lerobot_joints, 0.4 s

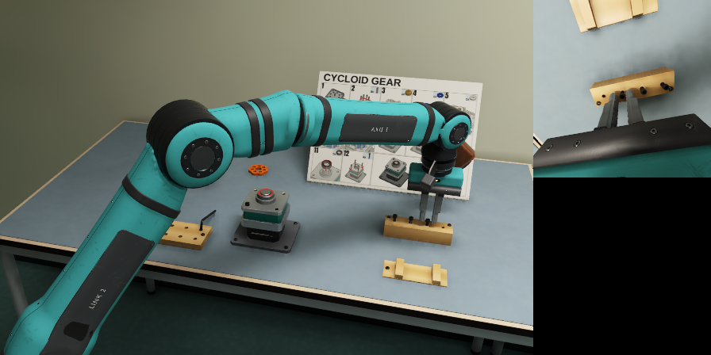R joints 55 34 69 0 77 -49, 582 -757 59, 0 0 -100, 11 99 0, 15. Camera -499 -557 749, 86 14 -49, 15 -99 -1
{"j1.pos": 55.5, "j2.pos": 34.2, "j3.pos": 68.5, "j4.pos": 0.1, "j5.pos": 77.2, "j6.pos": -49.3, "grip.pos": 14}

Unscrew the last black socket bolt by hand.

{"j1.pos": 55.5, "j2.pos": 33.8, "j3.pos": 68.1, "j4.pos": 0.1, "j5.pos": 77.9, "j6.pos": -48.1, "grip.pos": 14}
